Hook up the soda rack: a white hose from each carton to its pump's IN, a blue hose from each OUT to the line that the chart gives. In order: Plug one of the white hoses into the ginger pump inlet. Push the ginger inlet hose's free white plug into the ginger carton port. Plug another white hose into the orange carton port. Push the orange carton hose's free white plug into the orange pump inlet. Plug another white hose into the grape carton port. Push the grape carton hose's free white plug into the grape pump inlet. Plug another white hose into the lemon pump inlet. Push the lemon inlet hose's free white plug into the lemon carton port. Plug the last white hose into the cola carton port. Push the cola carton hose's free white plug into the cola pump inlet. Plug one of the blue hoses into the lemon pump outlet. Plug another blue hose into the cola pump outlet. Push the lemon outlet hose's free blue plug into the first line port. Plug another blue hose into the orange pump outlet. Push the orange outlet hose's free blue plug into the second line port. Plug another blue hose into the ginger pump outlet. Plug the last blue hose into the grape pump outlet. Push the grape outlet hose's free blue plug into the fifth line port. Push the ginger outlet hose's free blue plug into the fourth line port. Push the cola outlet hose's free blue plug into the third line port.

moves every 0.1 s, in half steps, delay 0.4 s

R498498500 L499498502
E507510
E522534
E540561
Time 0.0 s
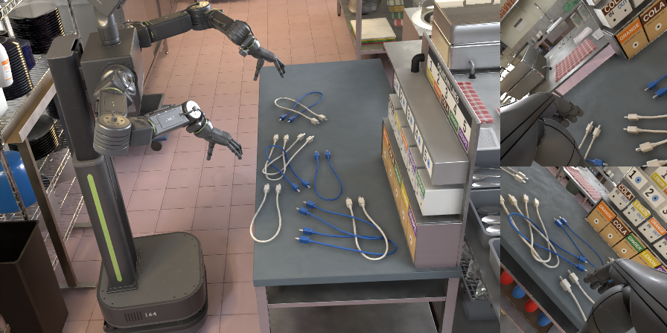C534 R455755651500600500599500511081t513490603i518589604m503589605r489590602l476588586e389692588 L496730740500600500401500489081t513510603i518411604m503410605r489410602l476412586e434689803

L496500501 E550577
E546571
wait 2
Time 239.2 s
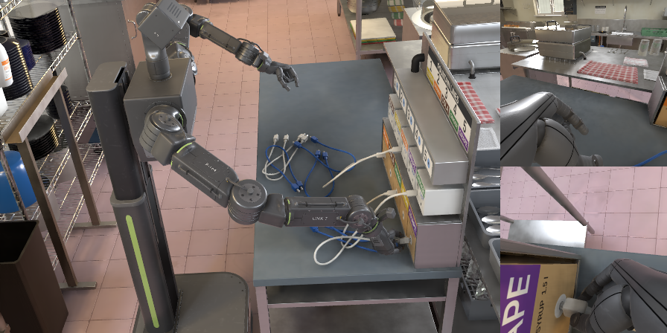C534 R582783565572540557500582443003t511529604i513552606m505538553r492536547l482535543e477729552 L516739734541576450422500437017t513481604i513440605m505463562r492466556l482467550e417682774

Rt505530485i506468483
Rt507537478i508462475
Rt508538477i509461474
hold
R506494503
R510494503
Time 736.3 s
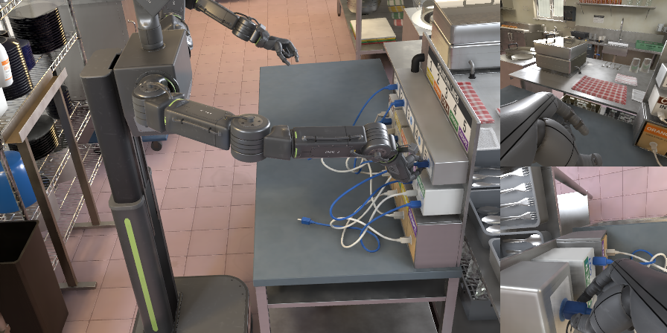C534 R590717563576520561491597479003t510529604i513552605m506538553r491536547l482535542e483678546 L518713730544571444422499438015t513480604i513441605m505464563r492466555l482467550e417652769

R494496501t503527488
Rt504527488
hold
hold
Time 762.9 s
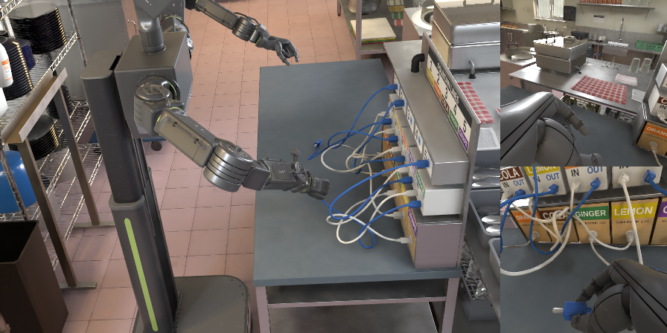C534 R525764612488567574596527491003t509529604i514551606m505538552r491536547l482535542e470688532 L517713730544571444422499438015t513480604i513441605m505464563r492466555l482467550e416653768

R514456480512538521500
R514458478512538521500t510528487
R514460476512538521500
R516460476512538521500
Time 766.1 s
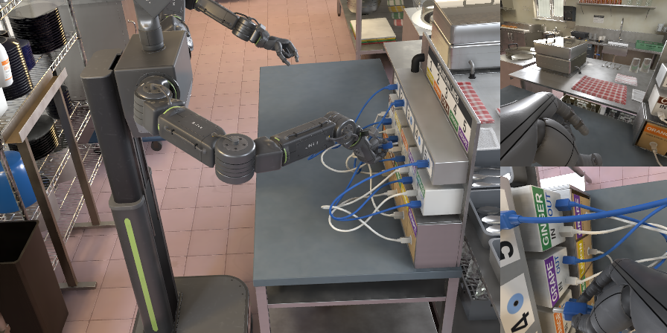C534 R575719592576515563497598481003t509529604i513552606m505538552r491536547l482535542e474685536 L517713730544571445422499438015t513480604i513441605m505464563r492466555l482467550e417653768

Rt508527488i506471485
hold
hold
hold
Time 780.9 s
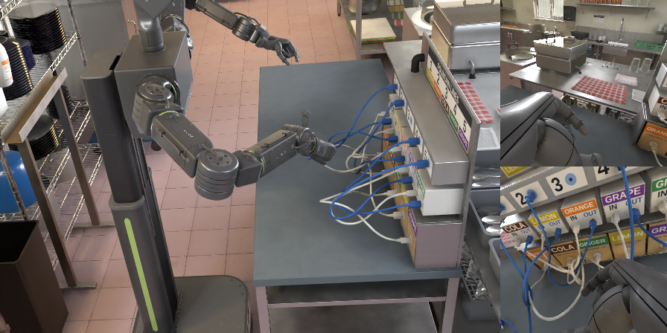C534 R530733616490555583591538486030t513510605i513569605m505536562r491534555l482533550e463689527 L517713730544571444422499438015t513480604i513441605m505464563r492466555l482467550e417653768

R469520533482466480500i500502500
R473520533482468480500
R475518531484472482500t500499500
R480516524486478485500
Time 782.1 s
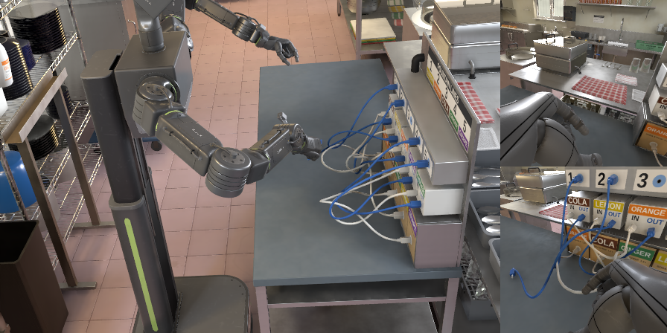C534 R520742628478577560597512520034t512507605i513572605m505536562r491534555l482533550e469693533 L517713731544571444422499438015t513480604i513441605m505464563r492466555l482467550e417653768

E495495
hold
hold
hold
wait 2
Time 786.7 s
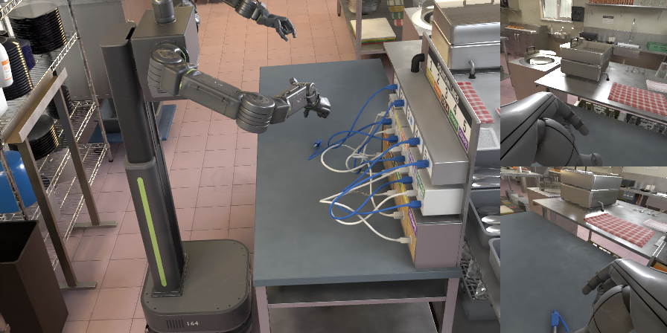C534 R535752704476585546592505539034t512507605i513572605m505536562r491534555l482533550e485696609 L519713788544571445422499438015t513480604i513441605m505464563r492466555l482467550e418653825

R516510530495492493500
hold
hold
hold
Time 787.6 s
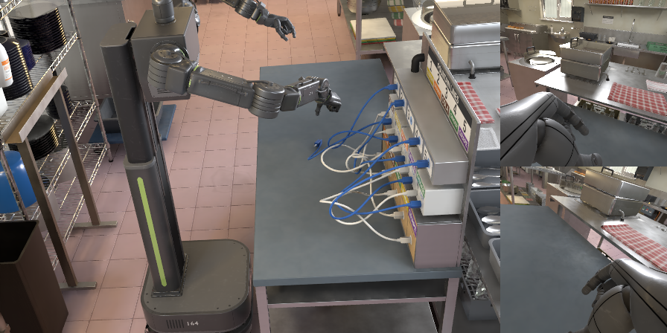C534 R545758719479591535586500551034t512507605i513572605m505536562r491534555l482533550e493698632 L519713788544571444422499438015t513480604i513441605m505464563r492466555l482467550e417653825

R498558498e499556504 L498558498e504560503
R498562498e499562504 L498562498e504564503
R498562498e499560504 L498562498e504562501
R498556498e500558502 L496558499e502560502
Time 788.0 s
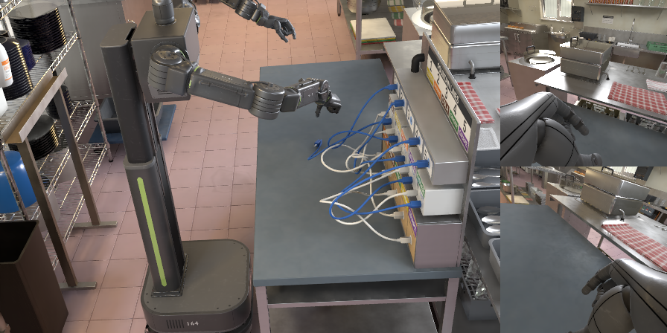C534 R545760719479591535586500551034t512507605i513572605m505536562r491534555l482533550e493698632 L519715788543571444422499438015t513480604i513441605m505464563r492466555l482467550e418654825

R498556498e500558502 L496556497e502558500
R498556498e500560502 L496556497e502560500
R498550498e502556500 L498550498e502554498
R498536498e502544498 L498536498e500542498
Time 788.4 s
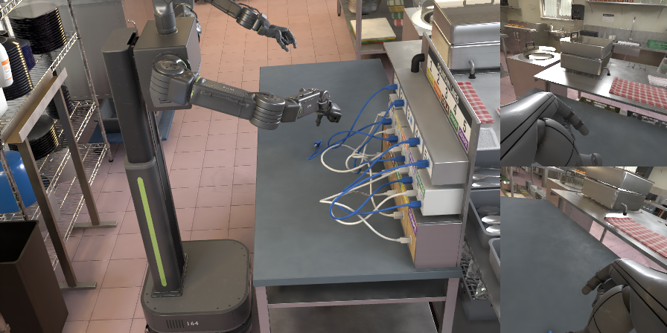C534 R545770719479591535586500551034t512507605i513572605m505536562r491534555l482533550e493707633 L519725788544571444422499438015t513480604i513441605m505464563r492466555l482467550e418663826

hold
hold
hold
hold
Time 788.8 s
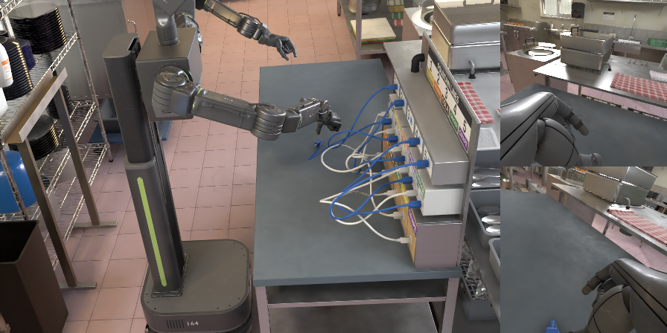C534 R545779719479591535586500551034t512507605i513572605m505536562r491534555l482533550e493717633 L519734788544571444422499438015t513480604i513441605m505464563r492466555l482467550e418672826

hold
R493516495
R489534489
R489546489
R491548493
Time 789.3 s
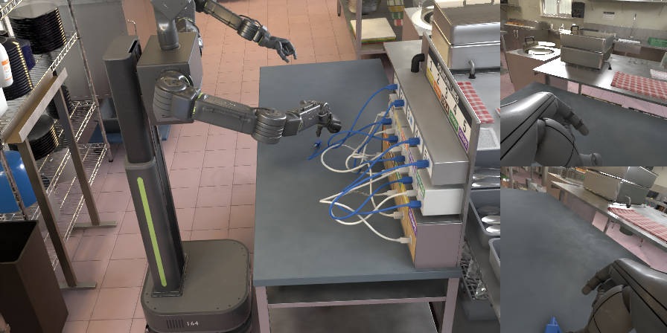C534 R545780719479591535586500551034t512507605i513572605m505536562r491534555l482533550e493720632 L518735788544571444422499438015t513480604i513441605m505464563r492466555l482467550e418675825

R494540497
R496534500
R498524500
R498516500
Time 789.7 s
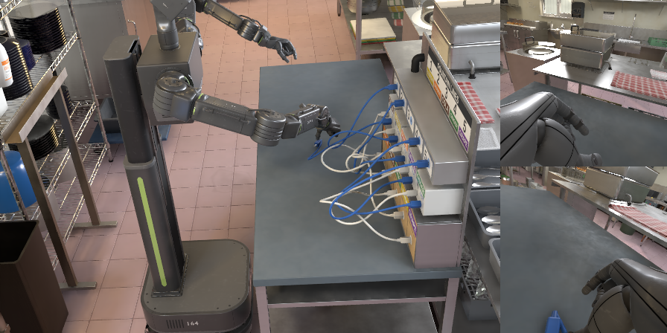C534 R544786718479591535586500551034t512507605i513572605m505536562r491534555l482533550e492723632 L518735788544571444422499438015t513480604i513441605m505464563r492466555l482467550e418675825

hold
R496502500
R491500505
R485498508
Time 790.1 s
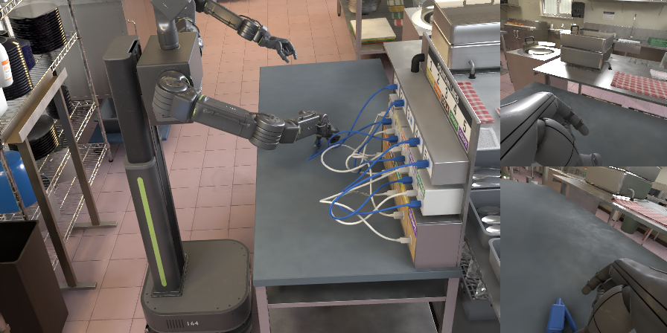C534 R543791718479591535586500551034t512507605i513572605m505536562r491534555l482533550e491725634 L519735788544571444422499438015t513480604i513441605m505464563r492466555l482467550e418675825

R479498513
R479498513
R480498515
R482500514
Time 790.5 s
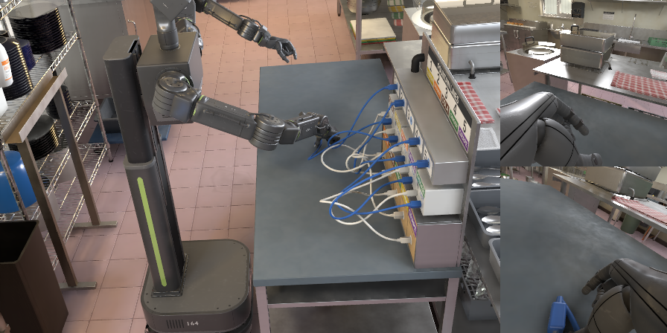C534 R543792719479591535586500551034t512507605i513572605m505536562r491534555l482533550e491726634 L519735788544571444422499438015t513480604i513441605m505464563r492466555l482467550e418675825

R484500514500506500500e501500508
R486498514500512500500
R486498514500518500500
R488498514500522500500
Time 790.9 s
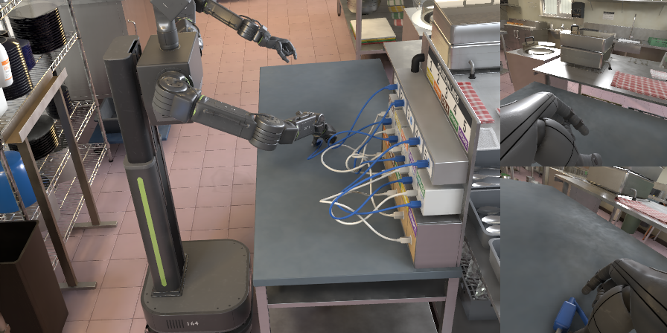C534 R541792721479591535586500551034t512507605i513572605m505536562r491534555l482533550e491726634 L518735788544571444422499438015t513480604i513441605m505464563r492466555l482467550e418675825

R490498513502522500500
R494498515502522500500
R496500515500522500500
R498500514500522500500
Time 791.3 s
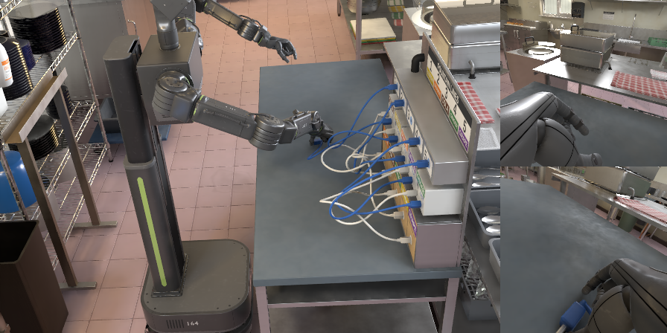C534 R539792723481591536588500547034t512507605i513572605m505536562r491534555l482533550e491727635 L519735788544571444422499438015t513480604i513441605m505464563r492466555l482467550e418675825

R498500516500522500500e496514519
R498498518500522498500
R500498518500522498500
R502496516500522498500
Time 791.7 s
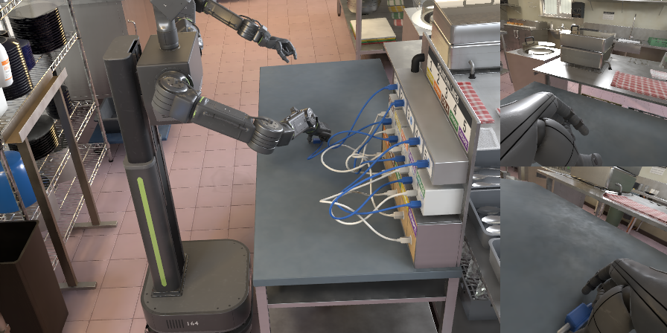C534 R538792726485591538593500536034t512507605i513572605m505536562r491534555l482533550e489730636 L518735788544571444422499438015t513480604i513441605m505464563r492466555l482467550e418675825

R505496511502522500500
R505496511502522500500
R507498511500522500500
R509498511500522500500
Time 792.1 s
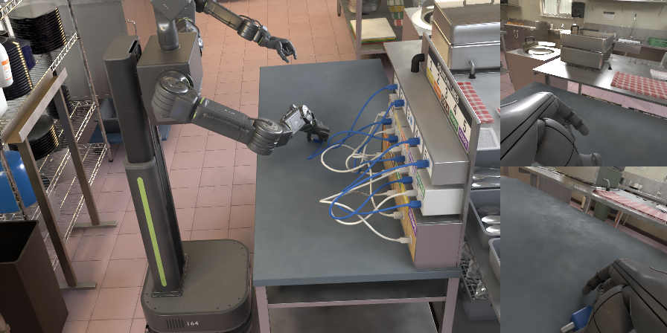C534 R538792729490591540597500524034t512507605i513572605m505536562r491534555l482533550e489733639 L519735788544571444422499438015t513480604i513441605m505464563r492466555l482467550e418675825

R512498513500520500500
R513500510500520500500
R513500508500522498500
R513498506500522498500
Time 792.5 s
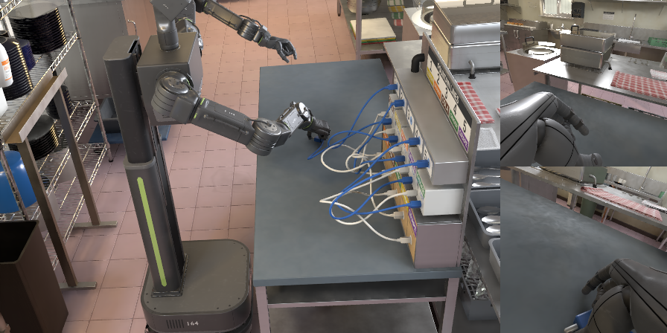C534 R539792731495591541599500512034t512507605i513572605m505536562r491534555l482533550e488735642 L518735788544571444422499438015t513480604i513441605m505464563r492466555l482467550e418675825

R508498503
hold
hold
hold
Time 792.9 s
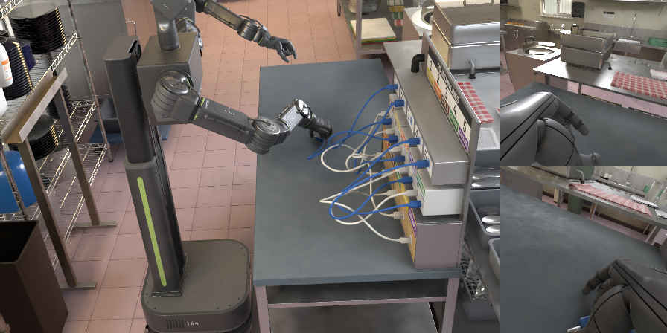C534 R542792733499591541600500501034t512507605i513572605m505536562r491534555l482533550e487737647 L518735788544571444422499438015t513480604i513441605m505464563r492466555l482467550e418675825

hold
hold
R496492497
R495486495t500502500i500499500
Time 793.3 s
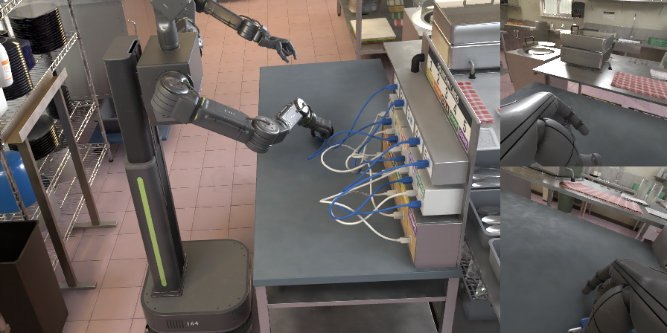C534 R543792734503591541600500494034t512507605i513572605m505536562r491534555l482533550e487737649 L518735788544571444422499438015t513480604i513441605m505464563r492466555l482467550e418675825

R495482491504494501500t500506500i500494500m500500499
R499480488508486503500t500501500i500498500m500501500
R500484484515478504500t500504500i500495500
R502488482517472506500t501512499i501488499m500500498r500500498l500500498e507482459
R503492477519468506500t500501500i500498500m499500500r500499500l501500500
R505492475521466505500t501509499i501492499m500500499r500500499l500500499
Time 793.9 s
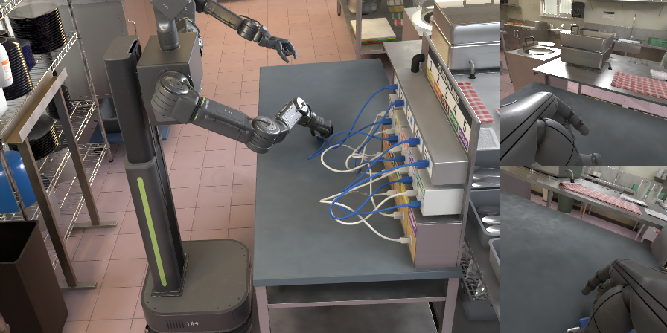C534 R543790733502591541600500495032t513509605i513570605m505536562r491534555l482533550e487737648 L518735788544571444422499438015t513480604i513441605m505464563r492466555l482467550e418675825

R507492477523464505500t500497500i500504500m500500501r500500501l500500501
R507492477523464505500t500499500i500501500
R509494475523466507500t499498500
R511492472523466505500t499502500i499498500
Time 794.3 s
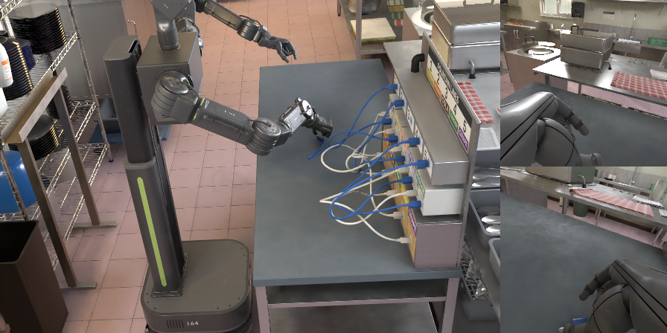C534 R543788731494588548600503509019t513517604i513561605m505537561r491534554l482533549e488735642 L518735788544571444422499438015t513480604i513441605m505464563r492466555l482467550e418675825

R513492472523468505500t500507499i500494499
R511490474523468505500t500502500i500499500
R507492479523468505500t500504500i500497500
R506494481521470503500t501510498i501490498m500500498r500500498l500500498
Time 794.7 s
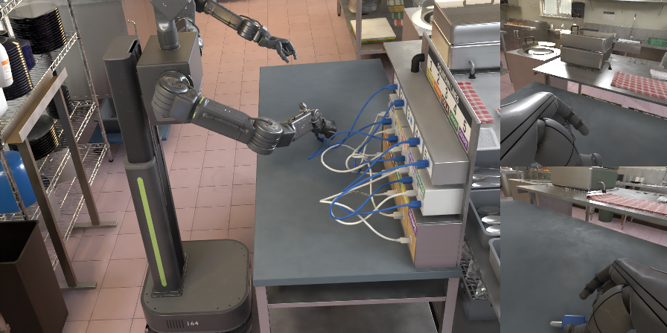C534 R543788728480581555596504529022t513515604i513563605m505537562r491534555l482533550e489731637 L518735788544571444422499438015t513480604i513441605m505464563r492466555l482467550e418675825

R502496486516474502500t500501500i500499500m500500501r500500501l501500500
R501496490512480500500t500497501m500500501r500500501l500500501
R499496494508488501500l500500501
hold
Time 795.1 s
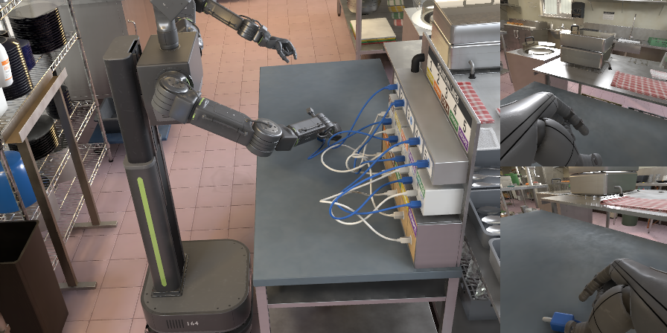C534 R545787724467574559589503545016t513520604i513560605m505537562r491534555l482533550e488733637 L519735788544571444422499438015t513480604i513441605m505464563r492466555l482467550e418675825

hold
hold
hold
hold
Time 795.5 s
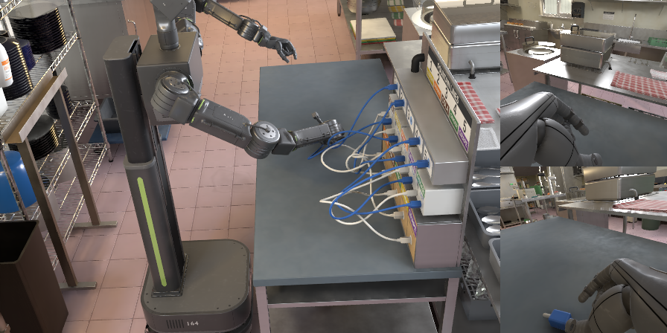C534 R546786722459568561583500556015t513520605i513558605m505537562r491534556l482533550e486737641 L519735788544571444422499438015t513480604i513441605m505464563r492466555l482467550e418675825

hold
hold
R496498497
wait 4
R496502500
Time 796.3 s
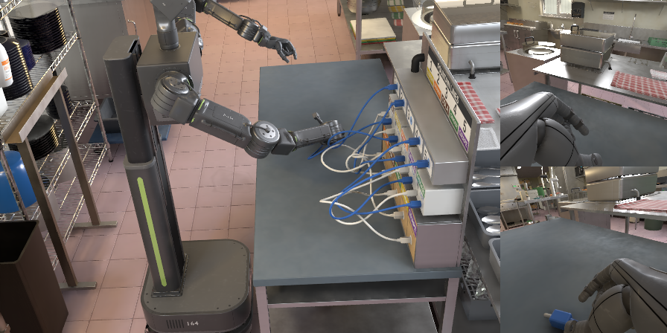C534 R546786722459568561583500556015t513520605i513559605m505537562r491534556l482533550e486737641 L519735788544571444422499438015t513480604i513441605m505464563r492466555l482467550e418675825

R495506505
R491512509
R489516511498500502500
R488520514
R486520516498500502500
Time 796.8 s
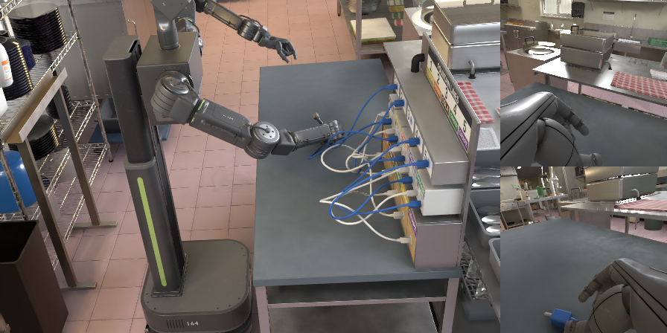C534 R545786722459568561583500556015t513520605i513559605m505537562r491534556l482533550e486737641 L519735788544571444422499438015t513480604i513441605m505464563r492466555l482467550e418675825

R488520516498500502500
R490518513
R491514511
R493510507
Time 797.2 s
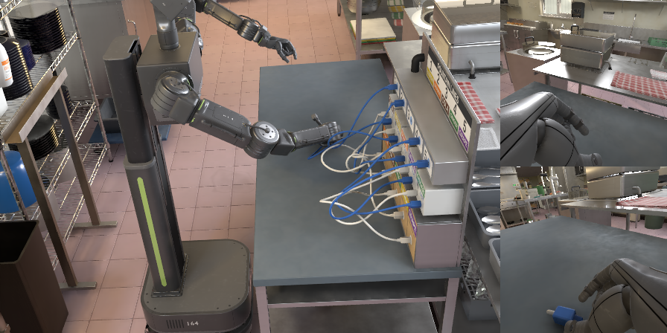C534 R544788724458568560583501556015t513520605i513559605m505537562r491534556l482533550e486738643 L518735788544571444422499438015t513480604i513441605m505464563r492466555l482467550e418675825

hold
R496502500498500500500
R498500498
hold
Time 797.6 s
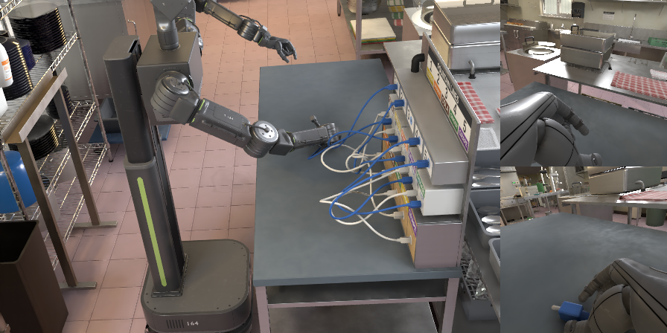C534 R543792727457568560583502556015t513520605i513559605m505537562r491534556l482533550e485739646 L518735788544571444422499438015t513480604i513441605m505464563r492466555l482467550e418675825

hold
R498494496
R497490494
hold
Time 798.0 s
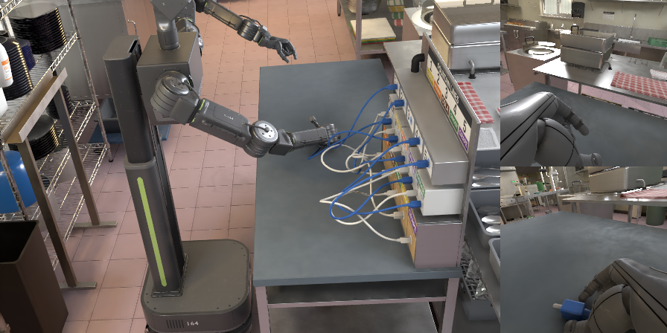C534 R542793727457568559583503556015t513520605i513559605m505537562r491534556l482533550e485740647 L518735788544571444422499438015t513480604i513441605m505464563r492466555l482467550e418675825

hold
hold
hold
Rt500505500i500499501
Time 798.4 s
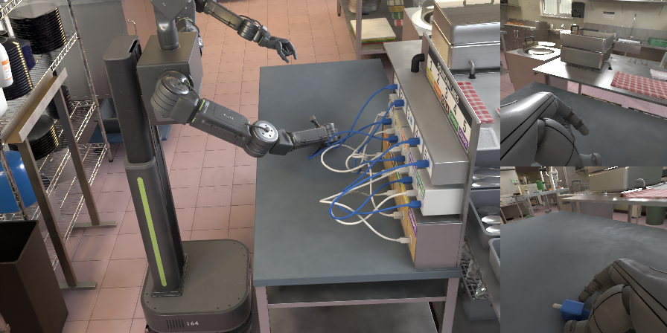C534 R542792727457568559583503556015t513520605i513559605m505537562r491534556l482533550e485739646 L519735788544571444422499438015t513480604i513441605m505464563r492466555l482467550e418675825

Rt500507500i500497501
Ri500495500
Rt500506500i500493500
Rt500505500i500493500
Rt500502499i500498499
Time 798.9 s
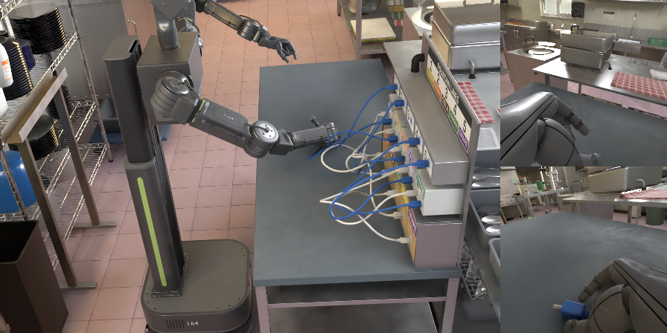C534 R542792727457568559583503556013t513522605i513558606m505537562r491534556l482533550e485739645 L519735788544571444422499438015t513480604i513441605m505464563r492466555l482467550e418675825

Rt501511496i502489496m500500499r500500499l500500499
Rt502521491i504479491m500500497r500500497l500500498
Rt503528487i505473487l501500498
Rt503526488m500500497l501500498
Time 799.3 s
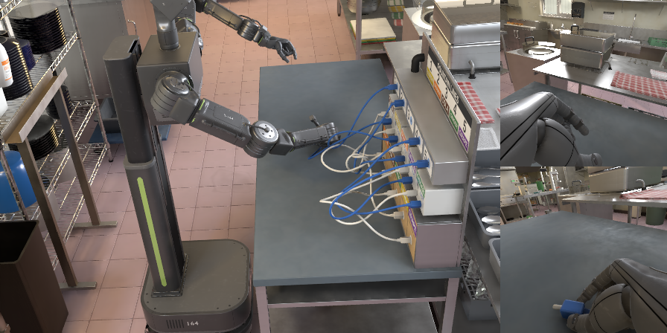C534 R542792727457568559583503556006t513527605i513553606m505537562r491534556l482533550e485739645 L518735788544571444422499438015t513480604i513441605m505464563r492466555l482467550e418675825

Rt506525488m500500497r500500498l501500498
Rr500500498l500500498
Rm500500497r500500498l500500498
hold
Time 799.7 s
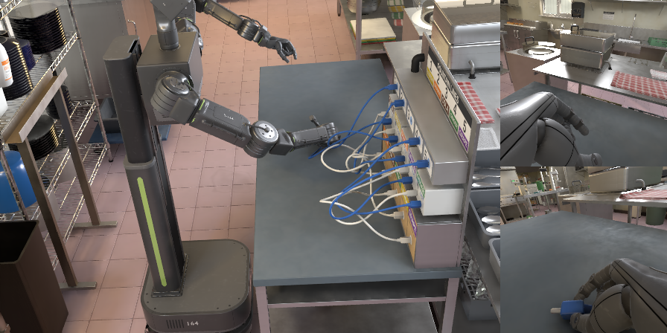C534 R542792727457568559583503556002t510530604i516552606m505537560r491534553l482533548e485739645 L519735788544571444422499438015t513480604i513441605m505464563r492466555l482467550e418675825

Rm500500498r500500498l500500498
R498496498m500500498r500500498
R493480495e507490479
R487460490500502502500
